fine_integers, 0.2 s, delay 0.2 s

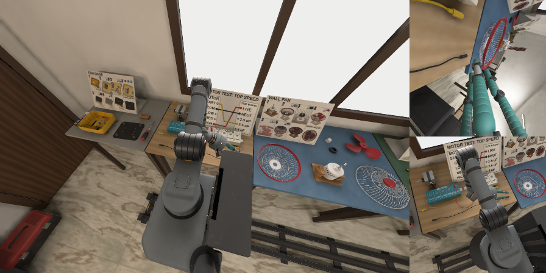R -162 -344 93, -83 2 -56, -31 -84 44, 33. Base. Head -77 54. Camera -45 97 858, 13 -57 -81, -98 -22 0
-16170,-34374,9337,24670,-7328,-13279,3254,0,0,0,-13499,9490

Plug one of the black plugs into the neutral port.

-19527,-34298,4039,24741,-6830,-13510,3256,-7,-1,0,-13494,9490
